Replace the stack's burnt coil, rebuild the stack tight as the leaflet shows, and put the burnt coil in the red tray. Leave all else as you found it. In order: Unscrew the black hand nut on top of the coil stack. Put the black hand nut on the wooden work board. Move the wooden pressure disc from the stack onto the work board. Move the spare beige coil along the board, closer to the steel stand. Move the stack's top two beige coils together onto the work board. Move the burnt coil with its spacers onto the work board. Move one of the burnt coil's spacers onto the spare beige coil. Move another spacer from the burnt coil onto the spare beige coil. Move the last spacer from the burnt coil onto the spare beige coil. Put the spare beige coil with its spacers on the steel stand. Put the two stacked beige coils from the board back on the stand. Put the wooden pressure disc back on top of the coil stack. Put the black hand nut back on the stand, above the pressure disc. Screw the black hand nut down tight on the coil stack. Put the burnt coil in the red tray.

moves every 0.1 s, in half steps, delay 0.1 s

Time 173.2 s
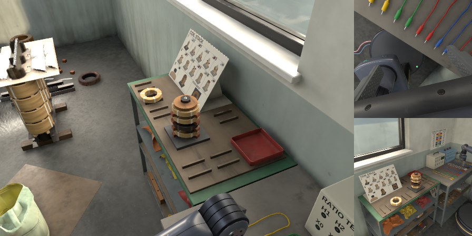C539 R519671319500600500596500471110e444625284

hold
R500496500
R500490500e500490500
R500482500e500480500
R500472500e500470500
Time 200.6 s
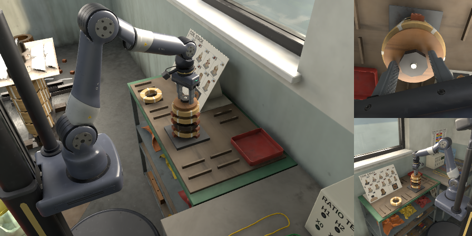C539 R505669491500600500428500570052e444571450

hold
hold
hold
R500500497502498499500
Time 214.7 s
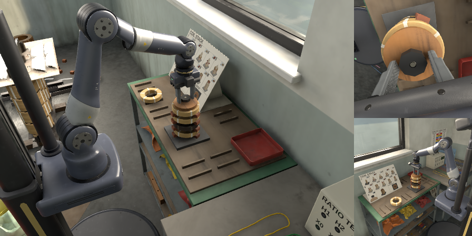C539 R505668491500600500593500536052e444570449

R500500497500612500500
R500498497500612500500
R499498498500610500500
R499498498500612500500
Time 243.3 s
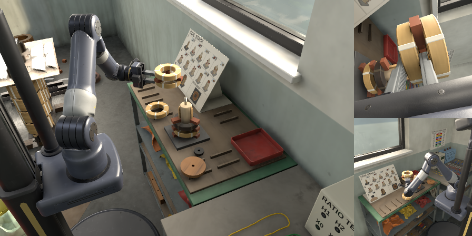C539 R479662526596503473503400499024e418590494

R444534585500474493500
R447532583500474493500
R447532583500474493500
R446532584500474493500
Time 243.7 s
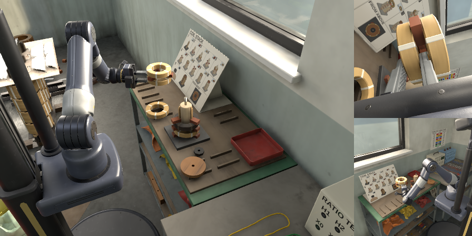C539 R467670545600503492503400499024e410599501

R444534585500474493500
R444532585501472494500
R443534584501472494500
R443536584502474493500
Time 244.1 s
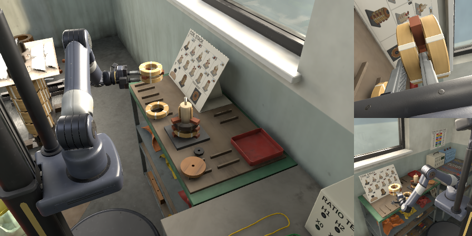C539 R453680566599503514503400501024e403609507

R446542581502474493500
R450548576502474493500
R452554569502476493500
R461566555504484495500
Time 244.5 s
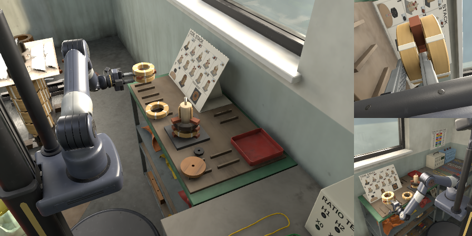C539 R441692583594503533503400501024e397621512

R473570538505492494500
R487562520
R495544506502496493500
R500524500
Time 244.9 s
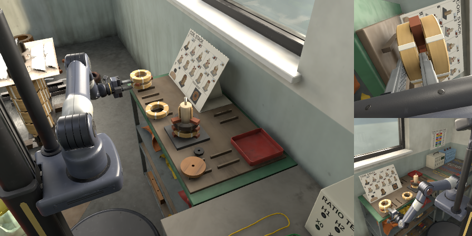C539 R436707590592503538503400501024e393638516

R502508499
hold
hold
R502500499
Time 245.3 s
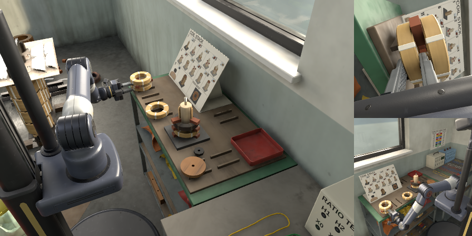C539 R436709590592500539500400499024e393643517

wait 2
R502496499
R502498499497500500514
R502498499498500501505
R499500496498500501500
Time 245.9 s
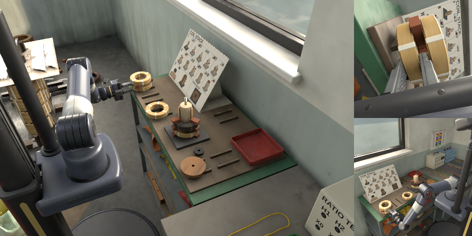C539 R436709591592499539500400499029e393643517

R486500491
R469500483
R456500478
R453498475
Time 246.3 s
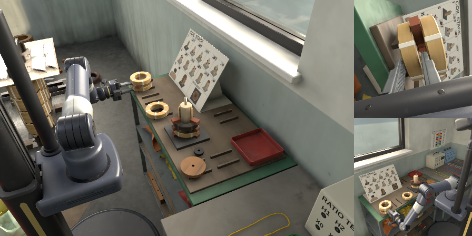C539 R434709590592500539500400500029e391642516

R472494463500504500500
R501488449500506500500
R530480427500514500500
R549474405500522500500
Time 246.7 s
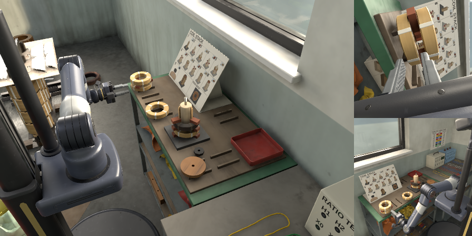C539 R427708581593500537500400500029e386638514

R561470398500526500500
R563470397500528500500
R564472396500530500500
R563472397500530500500
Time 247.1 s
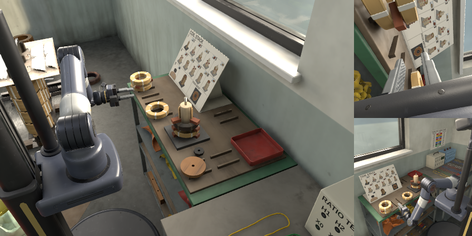C539 R439702561598500521500400500029e391626513

R564470396500530500500
R564472396500530500500
R563474397502530499500
R564472396502530499500
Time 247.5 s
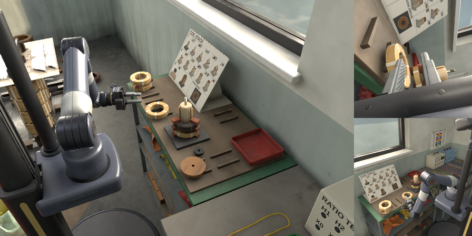C539 R452697539600500501500400500029e398617511

R567476396500530500500
R568480398500530500500
R573488404500530500500
R578498411500528500500
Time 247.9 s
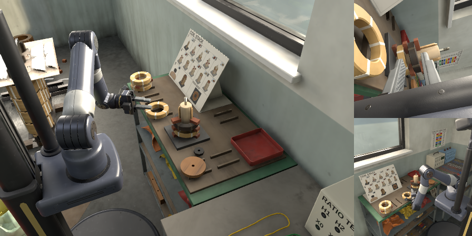C539 R467692517598500479500400500029e410610509

R581512425500522500500
R581522438500516500500
R563522460
R539514478
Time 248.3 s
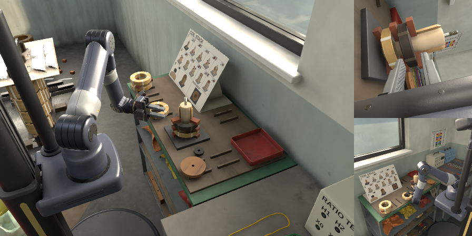C539 R484694501593500463500400500029e427611508

R517506492
R505502496
hold
hold
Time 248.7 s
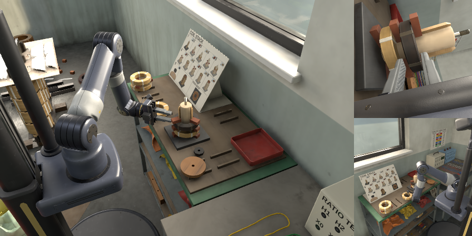C539 R489696499593500463500400500029e432613508

R502498499
R506498498
R517500492
R526500488
R531500484
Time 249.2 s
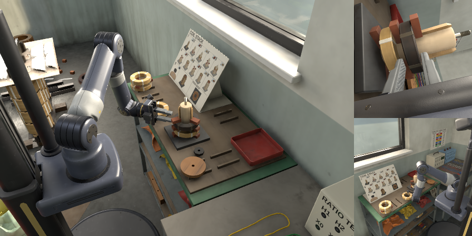C539 R491696498593500463500400500029e433613507

R531498484
R523498487
R515498493
R506500495
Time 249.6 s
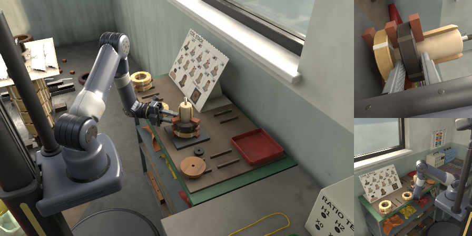C539 R497696496593500463500400500029e439613506

hold
hold
R499498498500500500482
hold
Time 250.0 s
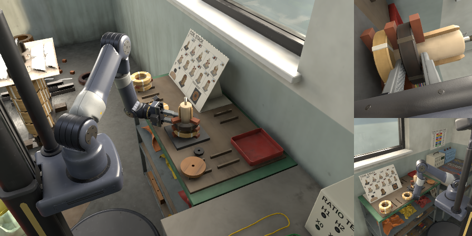C539 R498696495593500463500400500029e440613506

hold
hold
hold
hold
R502486499
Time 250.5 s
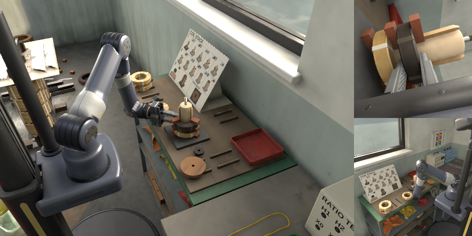C539 R498696495593500463500400500024e440613506

R502470499
R499436498
R499408498
R499392498
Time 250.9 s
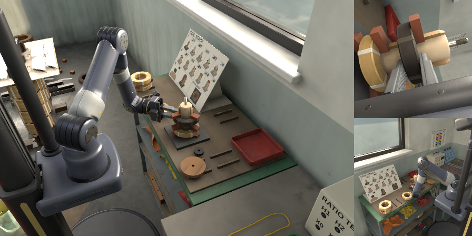C539 R498687495593502463502400499024e438606502

R499386498
R497388502
R490398513499498496500
R472426539499490496500
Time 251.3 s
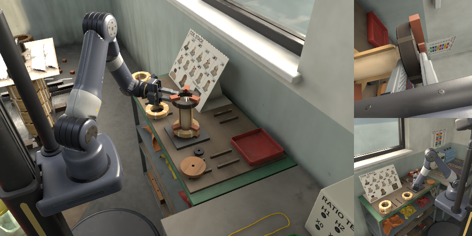C539 R498665496593502463502400500024e433588488

R452458566499480496500
R441490580499474496500
R439510584500472497500
R440528583500472497500
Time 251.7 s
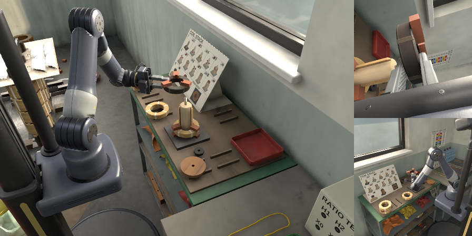C539 R487658511597501477501400500024e424583484

R440540583499470496500
R441548578499470496500
R440554576500470497500
R441558575500472497500
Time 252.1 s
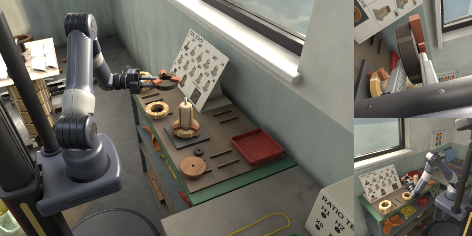C539 R475666527600501497501400500024e415589493

R443560576500472497500
R444562572500470497500
R443564571500470497500
R448568564500472497500
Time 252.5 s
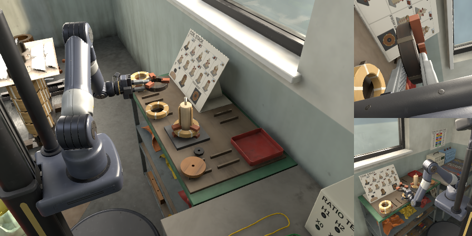C539 R461681545598501521501400500024e407600502

R450576560500472497500
R462582546500480497500
R473584531503488498500
R487572515
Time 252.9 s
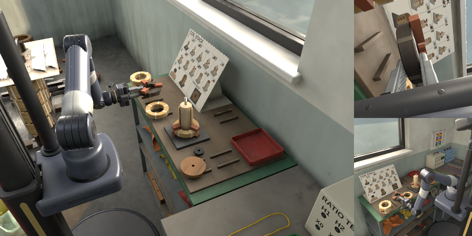C539 R451699557593501538501400501024e401615510

R495554504
R500530497
R500514497
hold
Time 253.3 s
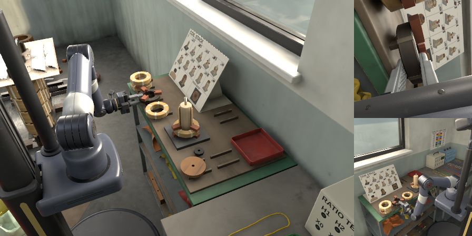C539 R450709559592500539500400500024e399627515

R500502497
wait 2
R500498497
R500498497498500501514
R500498497498500501505
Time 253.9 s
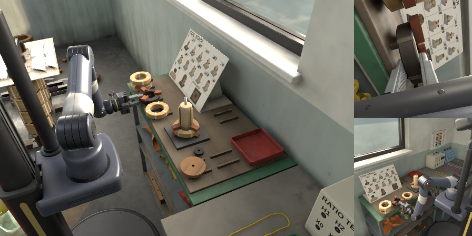C539 R450710559592499539500400499024e399628515

hold
hold
R499500498
R486500491
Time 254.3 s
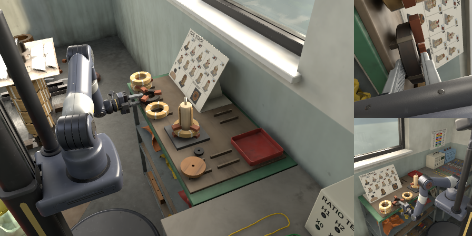C539 R450709559592500539500400500029e399628515

R468498484
R457498480
R451494479
R464478482501504502500
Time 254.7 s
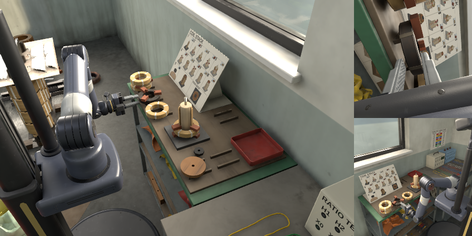C539 R442710556592500539500400500029e394628514

R483458488505508506511
R496446491512518519500
R500444493519528531500
R502448493522534539500
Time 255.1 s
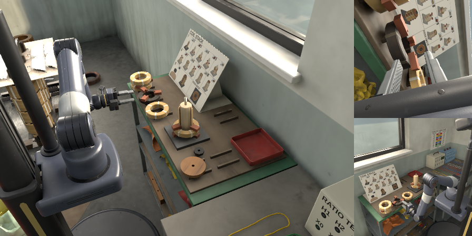C539 R439700553595507530510401493040e390619510

R507456492523538540500
R514464495524540542500
R523470500524540542500
R532478503524540542500
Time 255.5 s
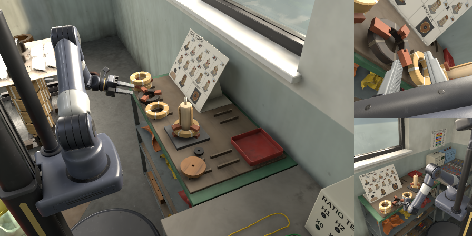C539 R441692552594534507535411470040e395604503

R536488505524538542500
R539496508524538542500
R540500510524538542500
R541502511524538542500
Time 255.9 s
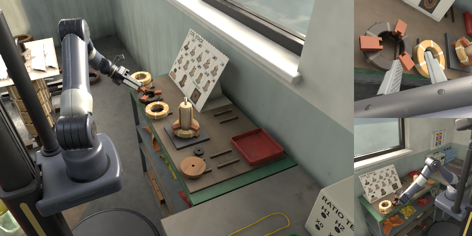C539 R449690554578562490547432443040e406596499

R540506513525538543500
R538508514525538543500
R538506514523538543500
R537506515523538543500
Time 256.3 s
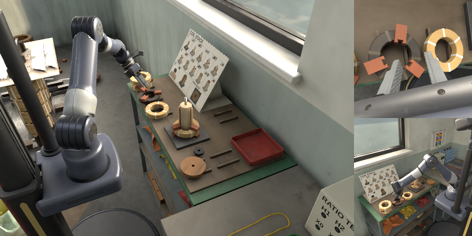C539 R457691557549586485545461420040e419594497

R537504515524538542500
R538504517524540542500
R536502518524538542500
R529502515521530534500
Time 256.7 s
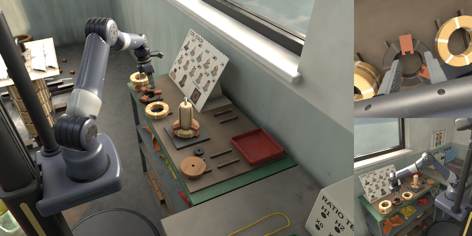C539 R465693561516598492527488404040e432595495

R520500510515522523500
R510498503508512514500
R502498499
hold
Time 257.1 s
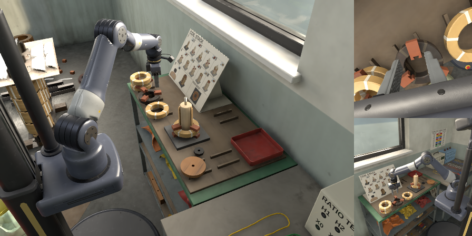C539 R469693563499600500514500401040e440596494

hold
R500498497
hold
R500508497
R502528496500498500500
R504548495500496500500
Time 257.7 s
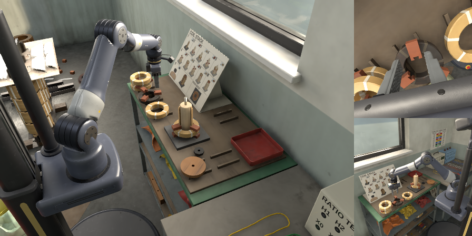C539 R469694563500600500515500401040e440597494

R502558496
R500548497
R499530496
R500514497
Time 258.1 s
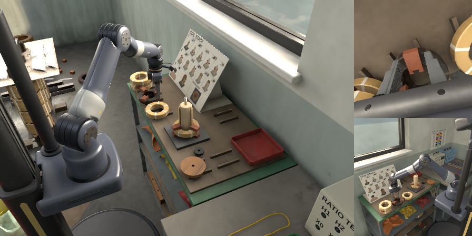C539 R470705563500600500516500401040e442601497

hold
hold
R499498498500498500476
hold
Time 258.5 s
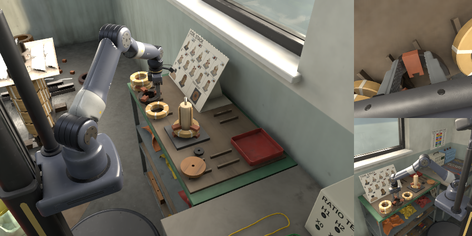C539 R470707563500600500517500401039e442602498

hold
hold
hold
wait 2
R500498497502500499504
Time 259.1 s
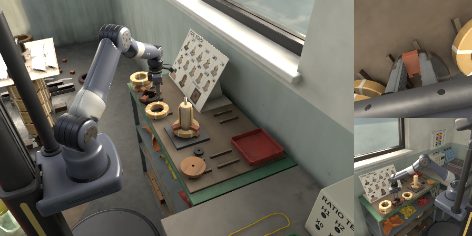C539 R470707563500600500517500401023e442602498

hold
hold
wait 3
R499482496
R502468489
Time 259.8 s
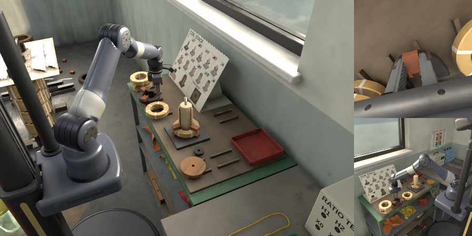C539 R470707563500600500517500401023e442602498

R512456463500502500500
R524458436
R533470415500502500500
R536490405
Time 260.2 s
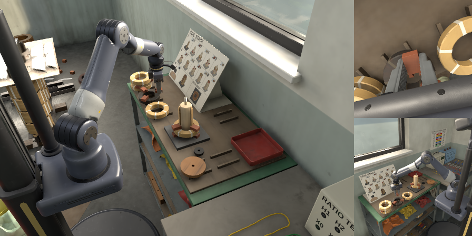C539 R473699556500600500516500401023e442594491

R536508405498502501500
R531520416
R520532444499502498500
R509536473
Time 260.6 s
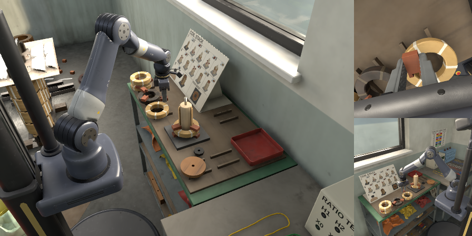C539 R480700536499600500515500401023e446587481

R504528489
R502516496
hold
hold
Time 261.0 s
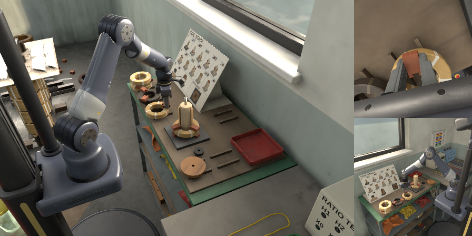C539 R482706533500600500515500401023e448589482

R499498498
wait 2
R499498496
R501498494
hold
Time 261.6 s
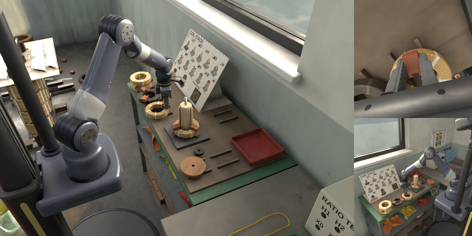C539 R482707533500600500515500401023e448589482

R500498497500500500517
hold
hold
hold
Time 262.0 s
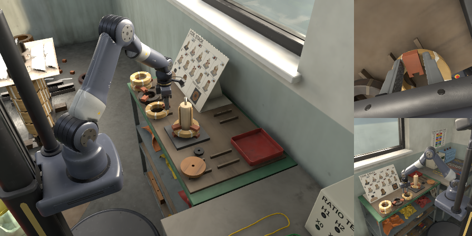C539 R482707533500600500515500401039e448589482

hold
R499486498
R497470500501496502500
R491452504501484502500
